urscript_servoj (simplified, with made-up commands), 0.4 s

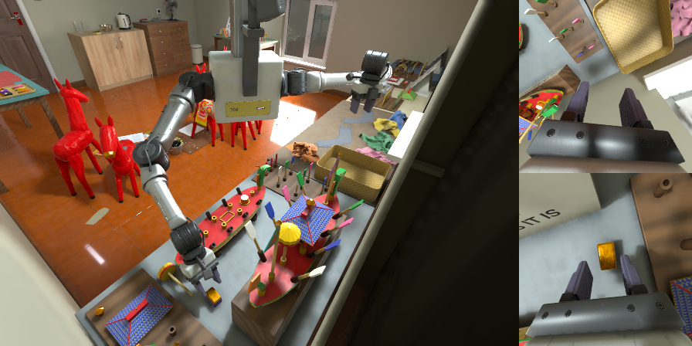R joints 65 31 -79 55 -100 46 -11, 719 -253 802, 42 27 -87, 54 -84 -1, 47. L joints 113 83 -83 127 111 -111 48, 330 400 1170, 0 0 -100, 0 100 0, 50. Torso joints 322. Base. Camera 1125 -225 1552, -76 21 -62, 24 97 4
right: servoj([1.1332, 0.5383, -1.3871, 0.9561, -1.7459, 0.8046, -0.1986])
right: rq_move(129)
left: servoj([1.9684, 1.4506, -1.4474, 2.2144, 1.9351, -1.9450, 0.8331])
left: rq_move(119)
set_torso([0.322])
set_base([0.000, 0.000, 0.0000])

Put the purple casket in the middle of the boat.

right: servoj([1.1290, 0.5145, -1.3869, 0.9136, -1.7523, 0.7907, -0.1940])
